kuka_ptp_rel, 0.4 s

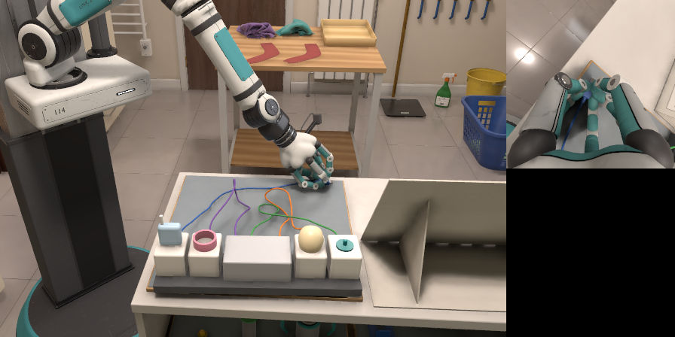R joints -31 51 95 111 13 -18, 640 413 883, 41 50 -77, 59 -79 -20, 11, tips 0 -12 142, 9 -3 141, 5 9 142, -7 17 143, -15 -10 143. Torso joints 732. Base. Camera 1299 -414 1560, -64 56 -53, 67 75 0

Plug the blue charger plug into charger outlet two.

PTP_REL {A1 -0.04, A2 -2.39, A3 0.86, A4 -6.19, A5 -0.48, A6 6.38}
GRIP(0.0)
